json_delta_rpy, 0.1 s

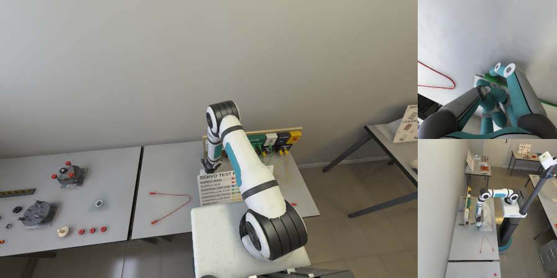R 436 153 820, -10 29 -95, -67 -73 -15, 28, tips 0 33 85, 20 -7 146, -6 -10 125, -12 16 147, 18 6 101. Base. Camera 16 177 1875, 59 -9 -80, -14 -99 0

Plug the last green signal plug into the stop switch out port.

{"arm": {"grip": 0.21}}
